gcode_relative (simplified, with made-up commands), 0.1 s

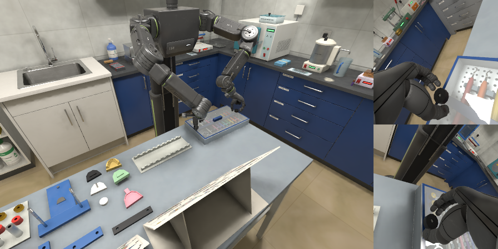R 440 -140 58, 0 0 -100, -81 58 0, 34, tips 12 16 105, 20 62 106, 5 63 106, -8 34 56, -18 33 50. L 466 164 58, 0 0 -100, -58 -81 0, 35, tips 12 -15 104, 20 -63 105, 5 -63 105, -8 -33 56, -18 -33 50. Base. Camera 1024 -654 647, -63 49 -60, 61 79 0

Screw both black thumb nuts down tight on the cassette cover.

T1 G91 G1 X0.4 Y0.0 Z-0.4 A0.0 B0.0 C0.0 S24.9
T1 M100 (thumb) 0.0 1.5 0.0
T1 M100 (index) 0.0 -3.3 0.0
T1 M100 (middle) -0.1 -1.9 0.0
T2 G91 G1 X0.0 Y-0.1 Z-0.7 A0.0 B0.0 C0.0 S28.4
T2 M100 (thumb) 0.0 -1.3 0.0
T2 M100 (index) 0.0 1.8 0.0
T2 M100 (middle) 0.0 1.8 0.0
